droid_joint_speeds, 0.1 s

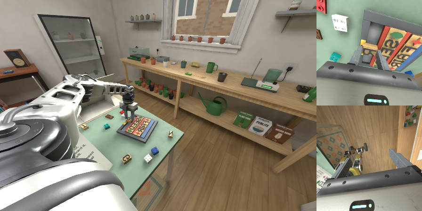R joints -3 115 31 113 -56 103 -146, 312 -345 1241, 0 0 -100, 0 -100 0, 110. L joints 77 66 -107 55 -76 74 3, 393 557 872, -17 -5 -98, 29 -96 0, 41. Torso joints 485. Base. Head 40 36. Camera 107 56 1374, 62 52 -59, 64 -77 0

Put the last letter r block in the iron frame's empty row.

[0.00, 0.00, 0.00, 0.00, 0.00, 0.00, 0.00, 0.00, 0.01, -0.01, 0.00, 0.08, -0.03, -0.01, 0.09, 0.99, 0.000, 0.000, 0.000, 0.00, 0.00, 0.00]
